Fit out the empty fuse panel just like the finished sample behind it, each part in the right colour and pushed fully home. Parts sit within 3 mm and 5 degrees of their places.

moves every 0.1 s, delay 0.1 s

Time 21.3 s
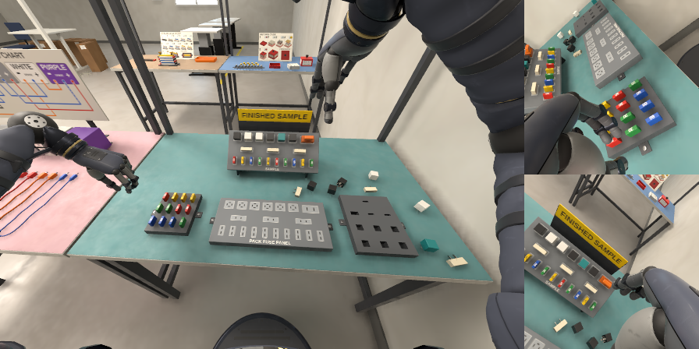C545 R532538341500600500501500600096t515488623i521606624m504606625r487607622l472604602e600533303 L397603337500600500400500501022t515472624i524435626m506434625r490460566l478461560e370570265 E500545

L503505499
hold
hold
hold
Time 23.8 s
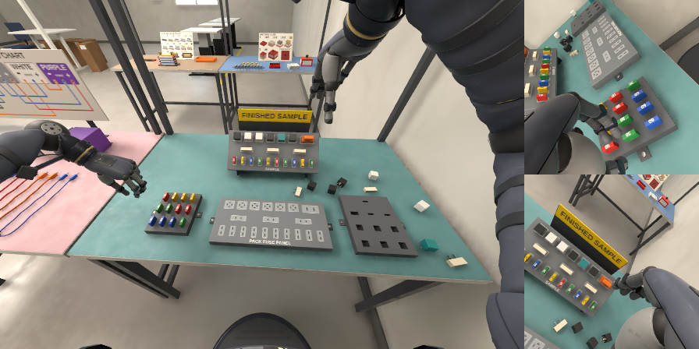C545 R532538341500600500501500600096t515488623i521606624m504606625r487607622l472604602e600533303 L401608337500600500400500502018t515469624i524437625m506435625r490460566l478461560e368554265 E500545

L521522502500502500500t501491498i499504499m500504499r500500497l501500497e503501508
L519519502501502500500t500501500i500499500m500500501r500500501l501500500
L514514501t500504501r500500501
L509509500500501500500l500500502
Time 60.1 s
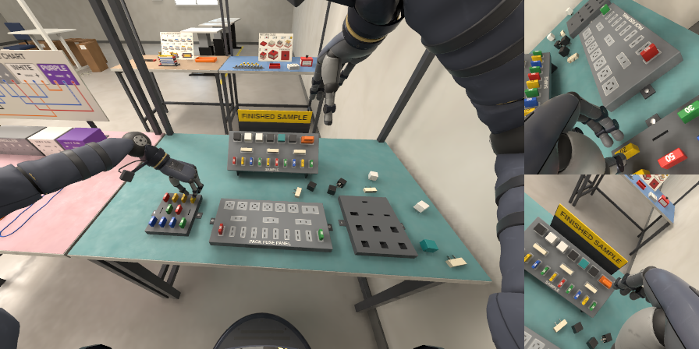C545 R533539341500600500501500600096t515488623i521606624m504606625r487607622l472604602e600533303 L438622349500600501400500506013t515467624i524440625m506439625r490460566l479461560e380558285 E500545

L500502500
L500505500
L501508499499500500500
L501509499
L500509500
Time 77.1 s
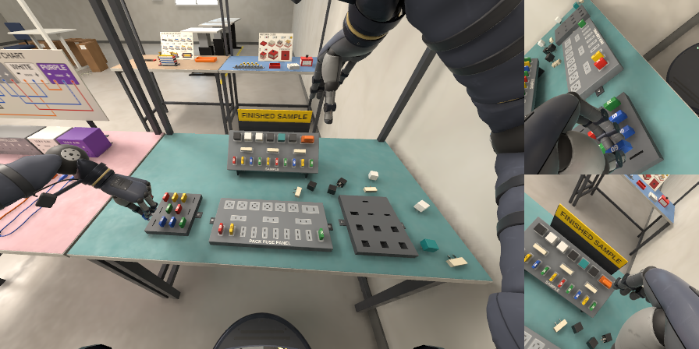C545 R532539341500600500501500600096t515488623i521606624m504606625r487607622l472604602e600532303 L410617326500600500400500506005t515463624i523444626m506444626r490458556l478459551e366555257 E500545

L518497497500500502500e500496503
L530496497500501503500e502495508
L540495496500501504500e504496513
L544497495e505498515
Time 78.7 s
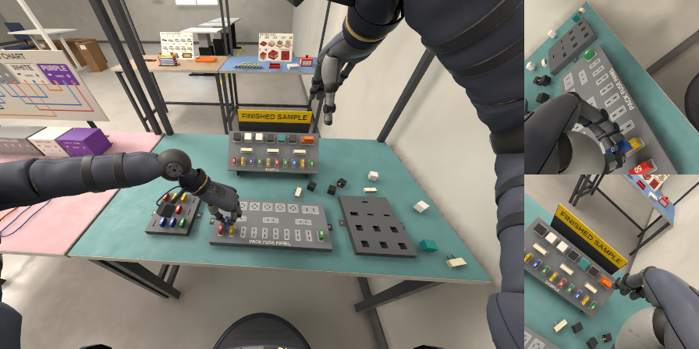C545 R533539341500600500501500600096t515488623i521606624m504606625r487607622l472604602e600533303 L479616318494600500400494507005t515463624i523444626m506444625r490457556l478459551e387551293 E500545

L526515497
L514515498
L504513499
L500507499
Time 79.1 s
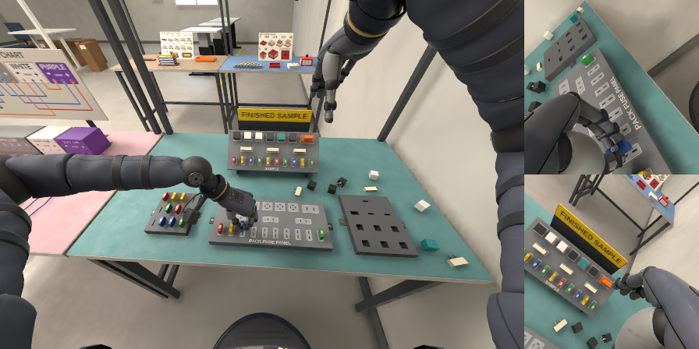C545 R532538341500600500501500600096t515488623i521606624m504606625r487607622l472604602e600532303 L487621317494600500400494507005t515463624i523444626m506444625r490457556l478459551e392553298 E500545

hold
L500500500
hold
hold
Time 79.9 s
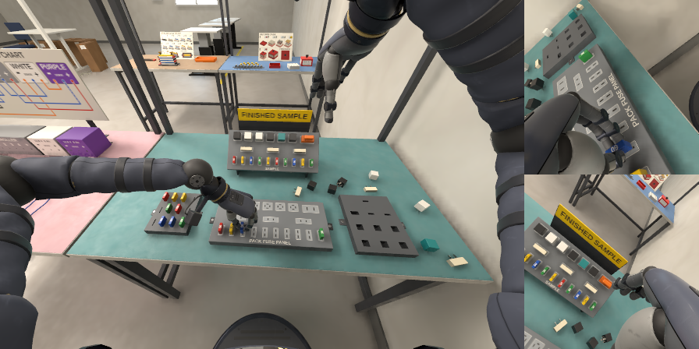C545 R532538341500600500501500600096t515488623i521606624m504606625r487607622l472604602e600532303 L486622317494600499400494506005t515463624i523444625m506444625r490457556l478459551e393553298 E500545

hold
hold
L500500499501499499500
L500500499501498498500
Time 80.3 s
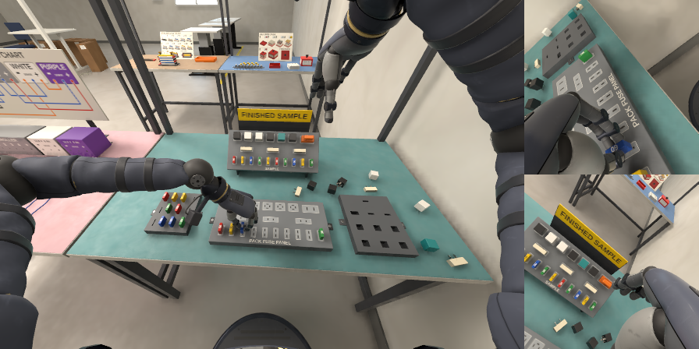C545 R532538341500600500501500600096t515488623i521606624m504606625r487607622l472604602e600532303 L487622317494600500400494506005t515463624i523444625m507444626r490457556l478459551e392553298 E500545

hold
L499499500500499500500
hold
L500500500
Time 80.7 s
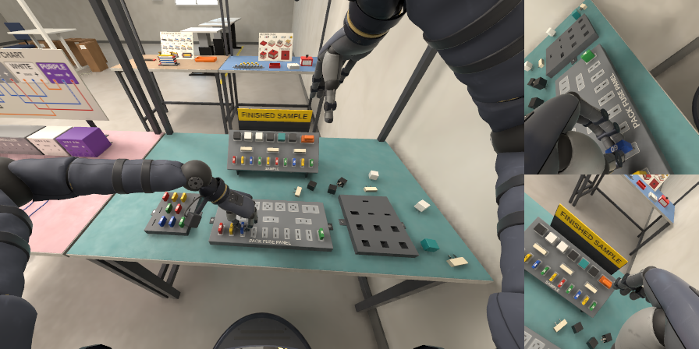C545 R532538341500600500501500600096t515488623i521606624m504606625r487607622l472604602e600532303 L486622317495600500400495504005t515463624i523444625m507444626r490457556l478459551e392553298 E500545

hold
L500500499501500498500
L500500499501500497500
hold
L500500500
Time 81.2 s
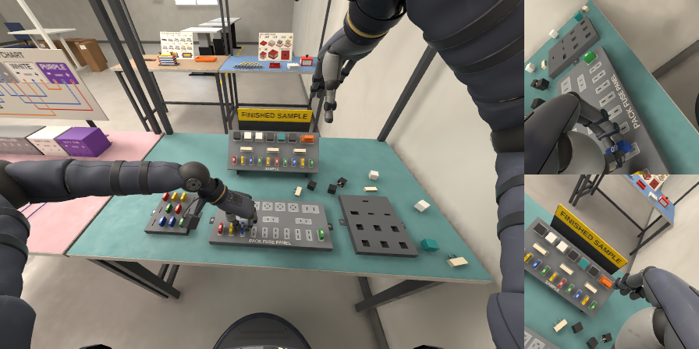C545 R532538341500600500501500600096t515488623i521606624m504606625r487607622l472604602e600532303 L487622317498600501400498504005t515463624i523444625m507444626r490457556l478459551e391554297 E500545

hold
hold
L500500500501499500500
hold
L499501499
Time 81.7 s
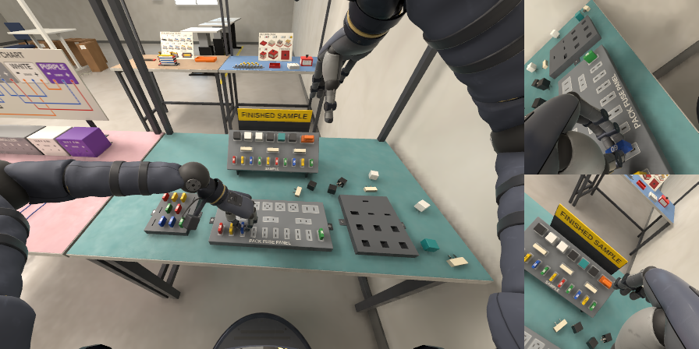C545 R532538341500600500501500600096t515488623i521606624m504606625r487607622l472604602e600532303 L487622317498600502400498503005t515463624i523444625m507444626r490457556l478459551e390554297 E500545

hold
L500502500
L500503500t501489497m499507497
L500503500
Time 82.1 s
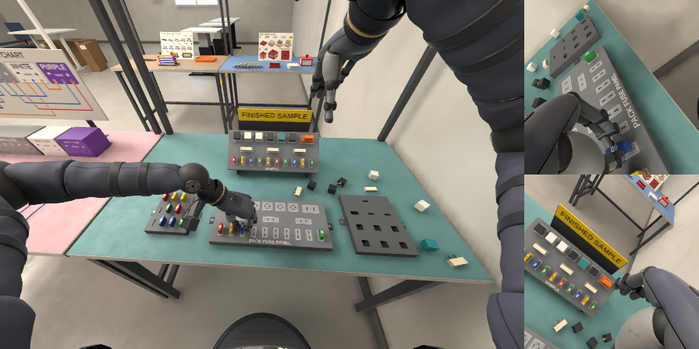C545 R532538341500600500501500600096t515488623i521606624m504606625r487607622l472604602e600532303 L486623317498600502400498503005t514463624i523444625m507444626r490457556l478459551e390554297 E500545

hold
L500502500
hold
hold
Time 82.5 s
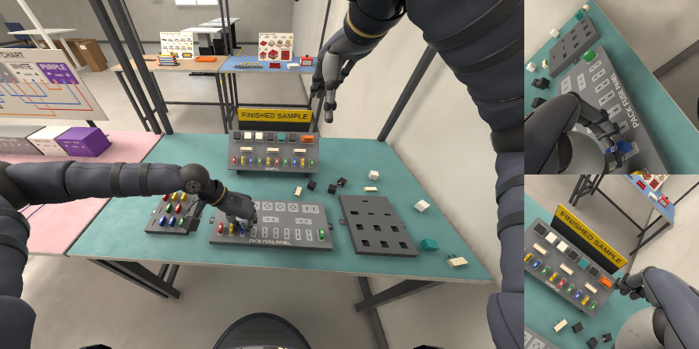C545 R532538341500600500501500600096t515488623i521606624m504606625r487607622l472604602e600532303 L486623317498600502400498503005t514463624i523444625m507444626r490457556l478459551e390555297 E500545

L500503500t502486495i499507497m499508496r499500501
L500504500t503476490i498511495m499512494l500500501
L500505500t504470486i497514494m499515492
L500506500
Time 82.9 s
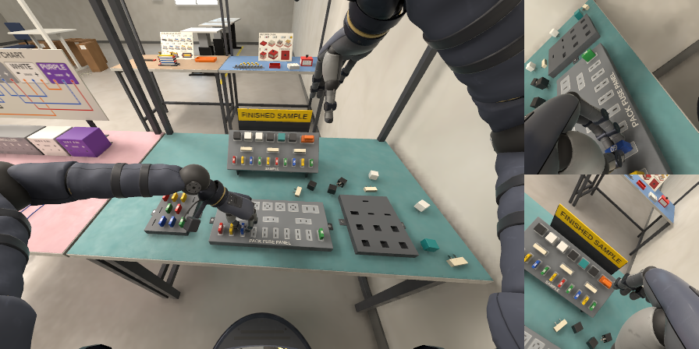C545 R532538341500600500501500600096t515488623i521606624m504606625r487607622l472604602e600532303 L487624317498600502400498503003t515462624i523444625m507444626r489457557l478459551e390555297 E500545

L499506500m498516492r500500499
L499507500i498514494l500500499
L500508500
L500508500
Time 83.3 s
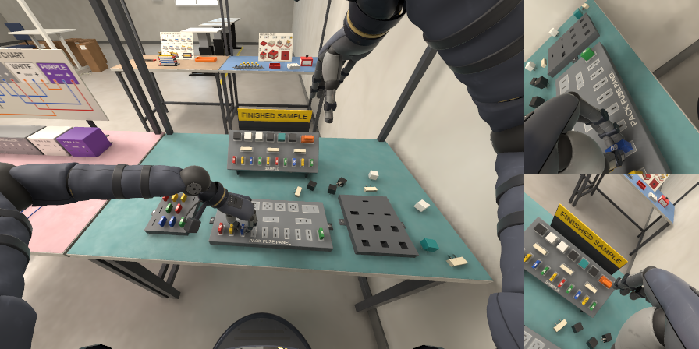C545 R532538341500600500501500600096t515488623i521606624m504606625r487607622l472604602e600532303 L487625317498600502400498503003t515462624i524445625m510444625r490457556l478459551e391556297 E500545

L499507500
L499508500
L499510500
L499511500
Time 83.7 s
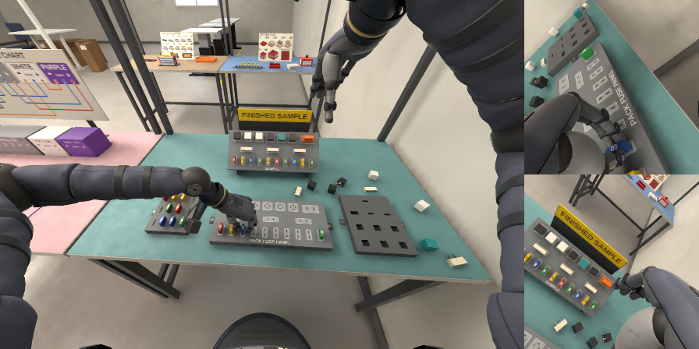C545 R532538341500600500501500600096t515488623i521606624m504606625r487607622l472604602e600532303 L487626318499600503400499503003t515463624i524445625m509445625r490457556l478459551e391556297 E500545

L499512500
L499513500
L499514500
hold
L499513500
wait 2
L499510500
L499508500e501499501
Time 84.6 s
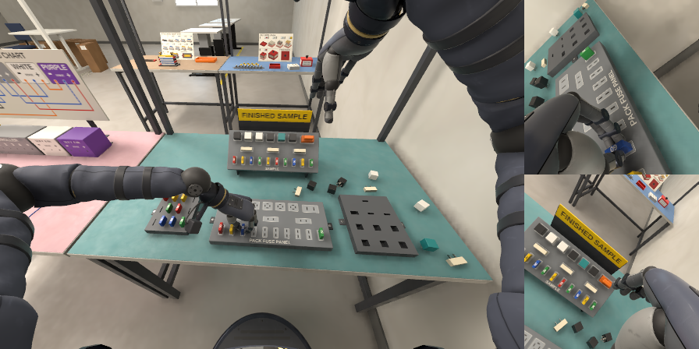C545 R533538341500600500501500600096t515488623i521606624m504606625r487607622l472604602e600532304 L487626318499600503400499503003t515463624i524446624m509445625r490457556l478459551e391556298 E500545

L499505500
L499502500
L499500500
L499498500
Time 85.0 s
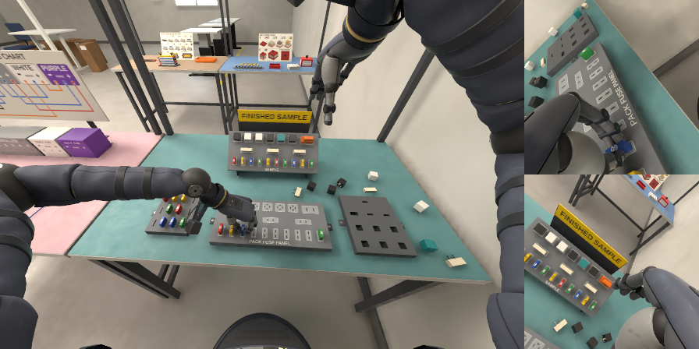C545 R533539341500600500501500600096t515488623i521606624m504606625r487607622l472604602e600533303 L487627317498600502400498503003t515463624i524445625m509445625r490457556l478459551e391556297 E500545

L500497500
L500498500
hold
hold
L500499500t501484494i498507497m497508496
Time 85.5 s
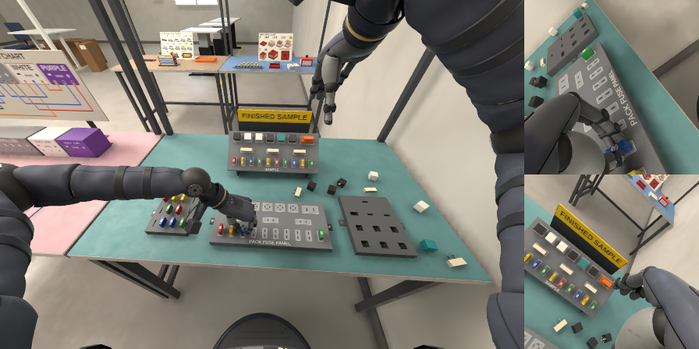C545 R532539341500600500501500600096t515488623i521606624m504606625r487607622l472604602e600533303 L487626317498600502400498503003t515463624i524445625m509445625r490457556l478459551e391556297 E500545

L500500500t500501500i500501500m500501500
Lt500502500i500498500m501499500
Lt500502500i500497500m501497500
Lt500502500i500496500m501496500
Lt500502500
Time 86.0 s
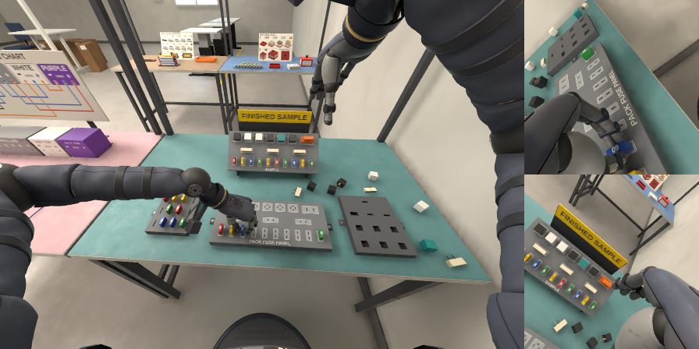C545 R532539341500600500501500600096t515488623i521606624m504606625r487607622l472604602e600533303 L487626317498600502400498503009t515466624i524443625m510442626r490457556l478459551e391556297 E500545

L500499500i500499500m500497500
L500493500i500499500m499498499r500501502l500501501
L498486500m498499499r500502506l501502505
L487481501499501499500t500499500m498500500r500501504l501501504
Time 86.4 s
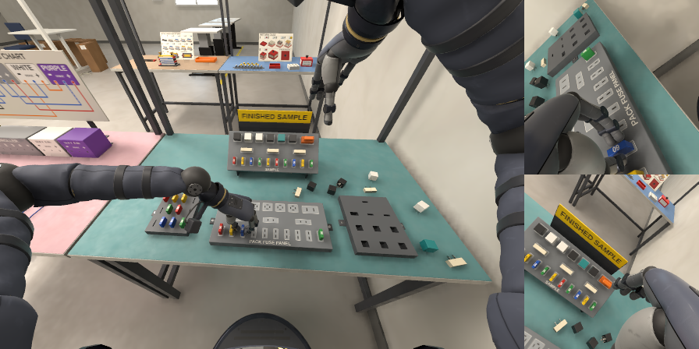C545 R532539341500600500501500600096t515488623i521606624m504606625r487607622l472604602e600533303 L486624317498600502400498503013t515468624i524440625m510439625r490458557l477459551e390555296 E500545

L474481503499503498500m498500500r500501507l501501506
L465488505m498500500
L461495505r500501504l501501504
L460499505499500500500i499499500e479499474
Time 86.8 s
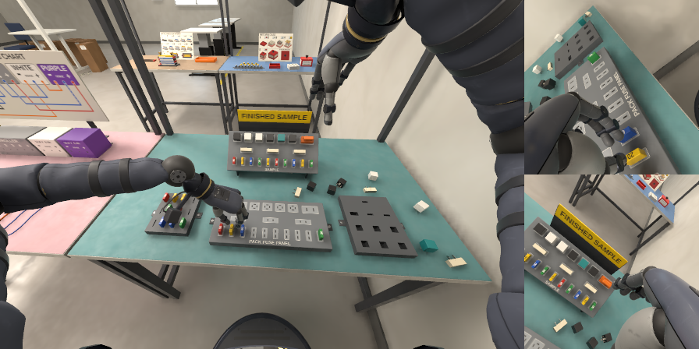C545 R532539341500600500501500600096t515488623i521606624m504606625r487607622l472604602e600533303 L477618319500600501400500506013t515467624i524440625m507439625r490459564l478461557e383554289 E500545

L460500506r500500501
L460500507
L460501506
L460501506
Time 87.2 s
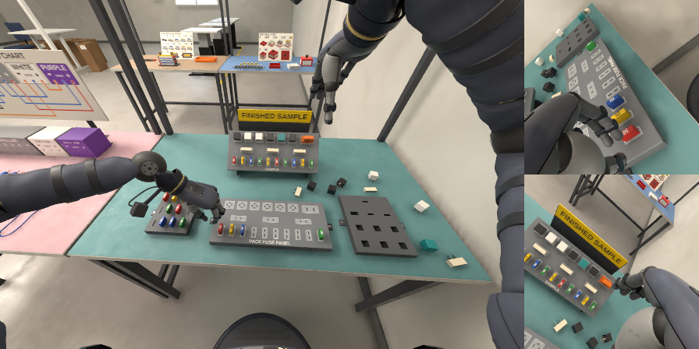C545 R532539341500600500501500600096t515488623i521606624m504606625r487607622l472604602e600533303 L457617322500600501400500506013t515467624i523439625m507439625r490459566l479461559e373555275 E500545

L461502505
L465506505
L471510504
L479510503e497499494
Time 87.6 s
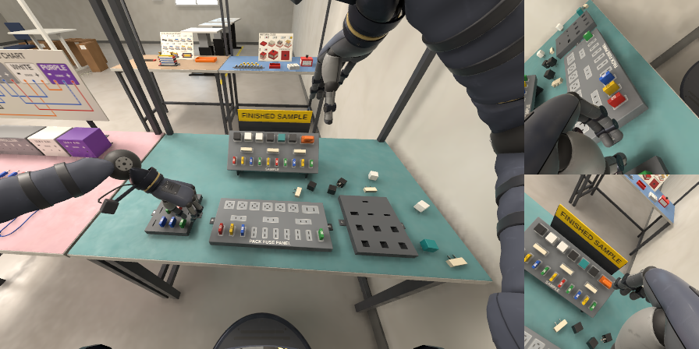C545 R532539341500600500501500600096t515488623i521606624m504606625r487607622l472604602e600533303 L441619324500600501400500506013t515467624i523439625m507439625r490459566l479461559e369556267 E500545

L487507502
L493503502
L498501500
hold
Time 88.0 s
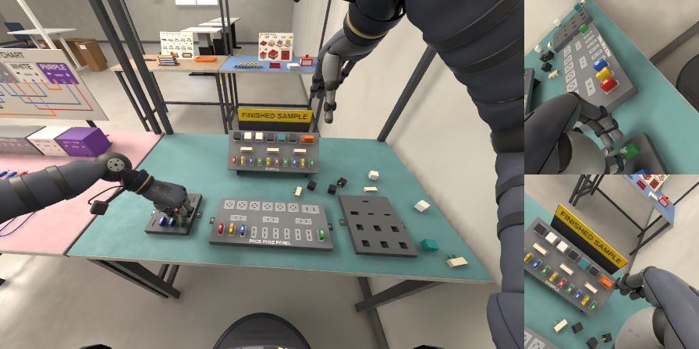C545 R532538341500600500501500600096t515488623i521606624m504606625r487607622l472604602e600532303 L436621325500600500400500506013t515467624i523439625m507439625r490459566l479461559e369555266 E500545

hold
L500501500
L501503499
L501507499
L501509499
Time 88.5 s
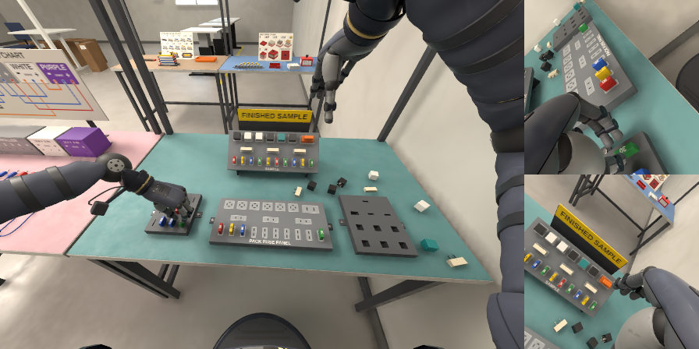C545 R532538341500600500501500600096t515488623i521606624m504606625r487607622l472604602e600532303 L436622324500600500400500506013t515467624i523439625m507439625r490459566l479461559e369556266 E500545

L500508499
L500507499
L500506500
L500504500
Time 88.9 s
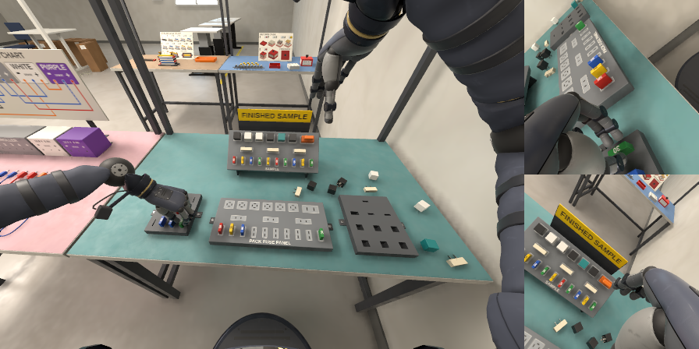C545 R532538341500600500501500600096t515488623i521606624m504606625r487607622l472604602e600532303 L436625324500600500400500506013t515467624i523439625m507439625r490459566l479461559e369556266 E500545

hold
hold
hold
Lt500495500i500504500m500505500
hold
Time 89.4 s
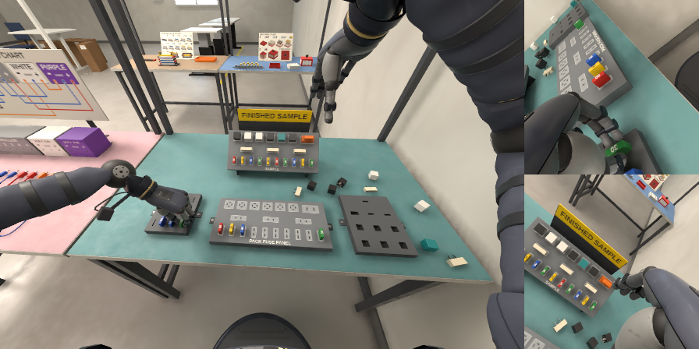C545 R532538341500600500501500600096t515488623i521606624m504606625r487607622l472604602e600532303 L436627324500600500400500506013t515467624i523439625m507439625r490459566l479461559e369557267 E500545

Lt500495500i500504500m500505500
Lt499500500i500505500m500501500
Lt500496498i500501499m500502499
Lt501491497i499502499m499503498r500500498l500499499
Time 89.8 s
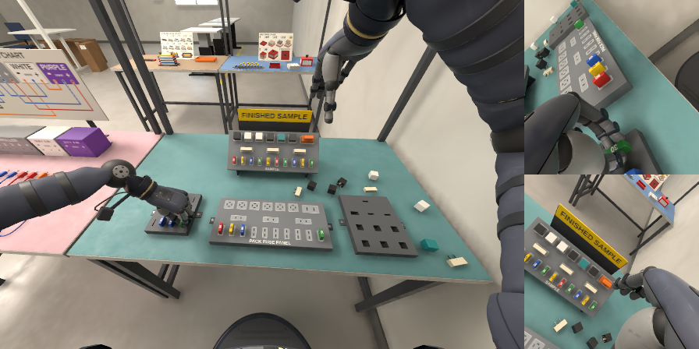C545 R532538341500600500501500600096t515488623i521606624m504606625r487607622l472604602e600532303 L436626324500600500400500506007t515465625i524444626m507443625r490459566l479461559e369557267 E500545

Lt502486495i499503498m499505497r500500497l501500497
Lt501488496
Li499505498r500500497l501500497
L500499500t501490497r500500497
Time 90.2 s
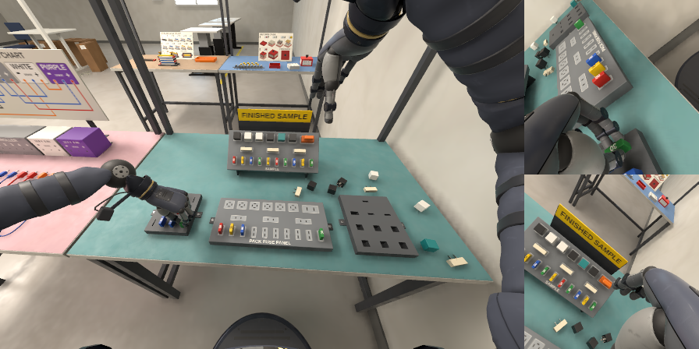C545 R532538341500600500501500600096t515488623i521606624m504606625r487607622l472604602e600532303 L436626324500600500400500506005t515462624i523442625m506443625r490459562l480461556e369557267 E500545

L500496500l500500498
L500493500r500499497l500500498
L500489500
L500487499r500499497l500499498
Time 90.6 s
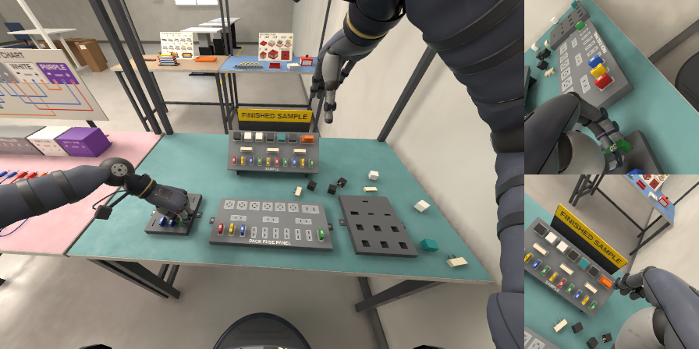C545 R532538341500600500501500600096t515488623i521606624m504606625r487607622l472604602e600532303 L436624324500600500400500506005t515462624i523442625m506443625r490459559l479461554e369556266 E500545

L500487499
L500488500
L501489500m500505498r500499498l500499499
L501491500
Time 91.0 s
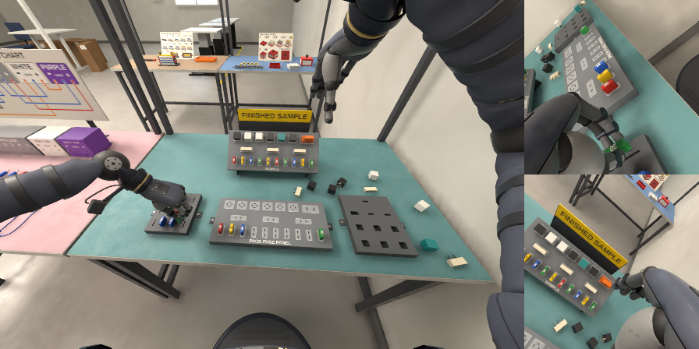C545 R532538341500600500501500600096t515488623i521606624m504606625r487607622l472604602e600532303 L436618324500600500400500506005t515462624i523442625m506443625r490458557l479460552e369555265 E500545

L500493500
L500496500r500499499l500499499
hold
hold
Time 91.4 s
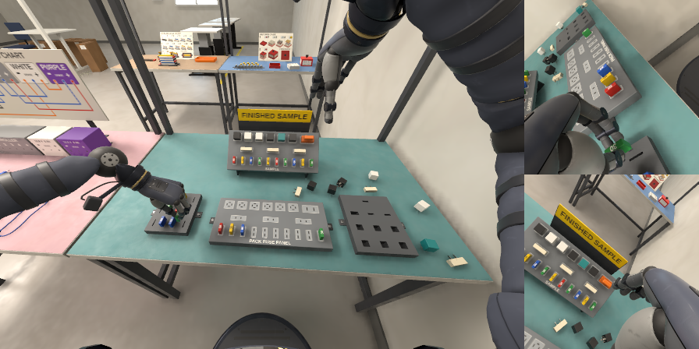C545 R532538341500600500501500600096t515488623i521606624m504606625r487607622l472604602e600532303 L436617324500600500400500506005t515462624i523442625m506443625r490457556l478458551e368554265 E500545

L508498499499501500500
L518496498499502499500
L531495497500502499500e507496516
L540496495500502499500
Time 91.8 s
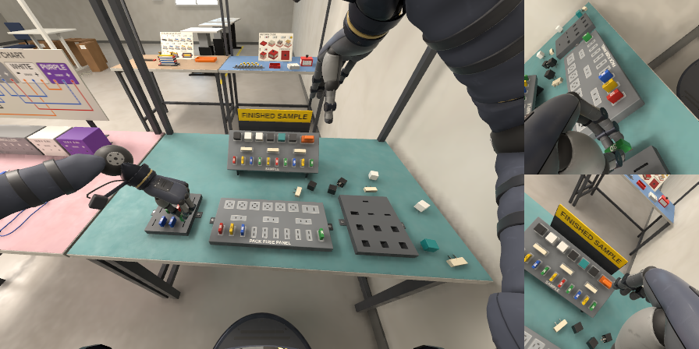C545 R532539341500600500501500600096t515488623i521606624m504606625r487607622l472604602e600533303 L444616323501600500400501508005t515462624i523442625m506443625r490457556l478458551e370554269 E500545

L545497494
L546499494
L546500495e517497529
L545501494e520496530
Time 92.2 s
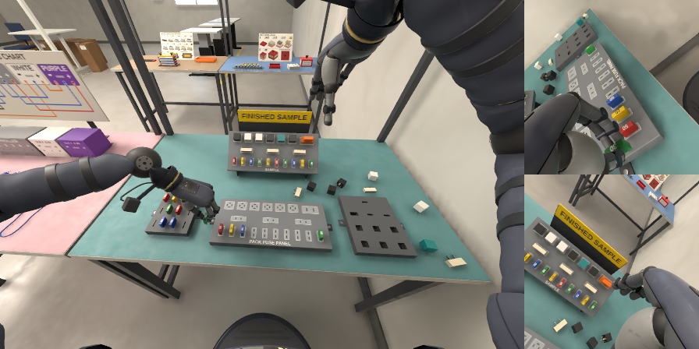C545 R533539341500600500501500600096t515488623i521606624m504606625r487607622l472604602e600533303 L464616321501600499400501509005t515462624i523442625m506443625r490457556l478458551e377554281 E500545

L545500494e522497529
L545500494e523497529
L545500494e526497529
L543502494e529498528
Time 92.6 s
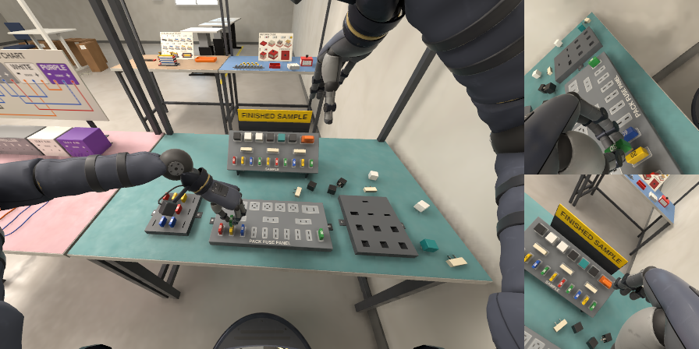C545 R532539341500600500501500600096t515488623i521606624m504606625r487607622l472604602e600533303 L483616318501600499400501509005t515462624i523442625m506443625r490457556l478458551e387553294 E500545

L535509495e526502523
L526515497e521505517
L513517498
L503514499
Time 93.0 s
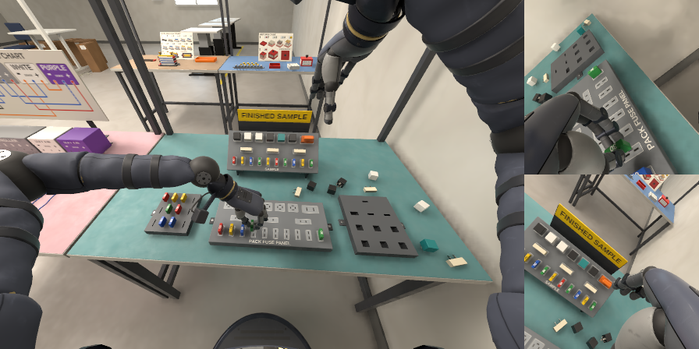C545 R532538341500600500501500600096t515488623i521606624m504606625r487607622l472604602e600532303 L495620317501600499400501509005t515462624i523442625m506443625r490457556l478458551e396553301 E500545

L500507500t500490497
hold
hold
hold
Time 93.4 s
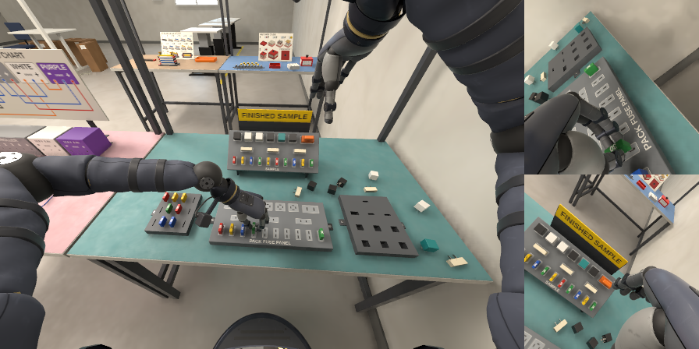C545 R532538341500600500501500600096t515488623i521606624m504606625r487607622l472604602e600532303 L495622317501600500400502509005t515462624i523442625m506443625r490457556l478458551e397555302 E500545

L500501499
L500502499500500501500
hold
hold
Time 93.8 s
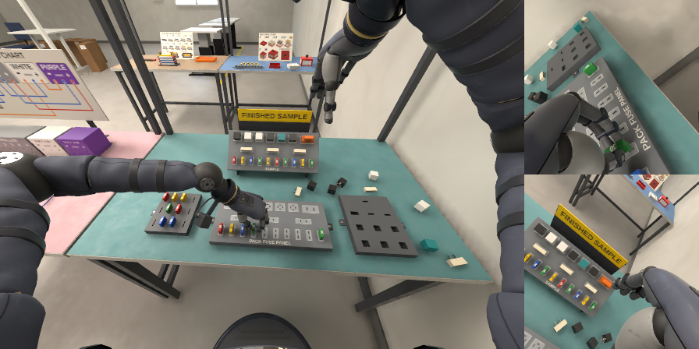C545 R532538341500600500501500600096t515488623i521606624m504606625r487607622l472604602e600532303 L495623317501600500400501509005t515462624i523442625m506443625r490457556l478458551e397555302 E500545

L500500500500499501500
hold
L500501500
L500502500
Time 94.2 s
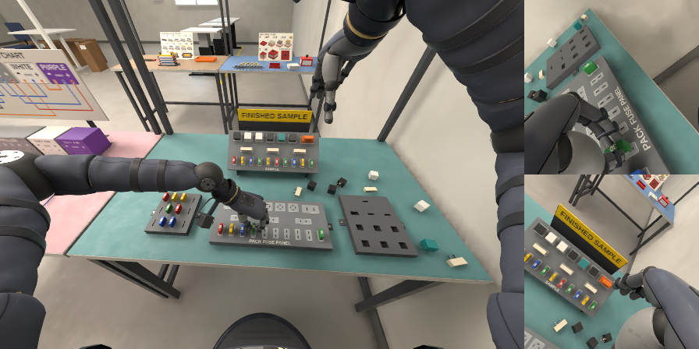C545 R532538341500600500501500600096t515488623i521606624m504606625r487607622l472604602e600532303 L495623317500600500400500508005t515462624i523442625m506443625r490457556l478458551e397554302 E500545

L500502500
L500502499
L500503500
L500503500
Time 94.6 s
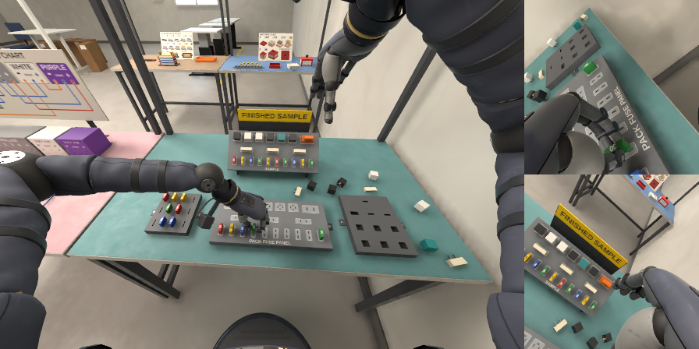C545 R532538341500600500501500600096t515488623i521606624m504606625r487607622l472604602e600532303 L495624317500600500400500508005t515462624i523443625m506443625r490457556l478458551e397555302 E500545

hold
hold
hold
L500503500t501487495i499506498m500507497l500500501
L500504500t502477491i499511496m499511495r500500501
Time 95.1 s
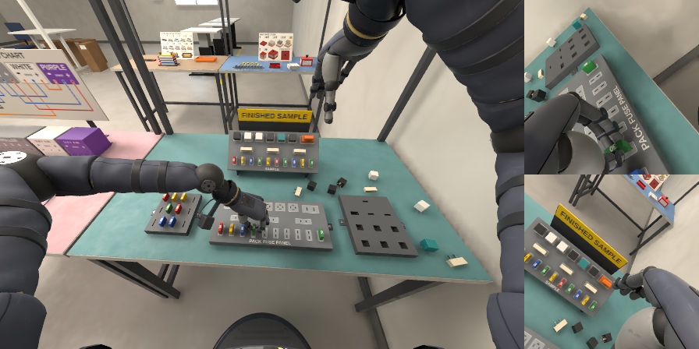C545 R532538341500600500501500600096t515488623i521606624m504606625r487607622l472604602e600532303 L495624317500600500400500508005t515462624i523443625m506443625r490457556l478458551e398555302 E500545

L500505500t503472487i498514494m499514493
L500506500t503472487
L499507500r500500499
L499507500
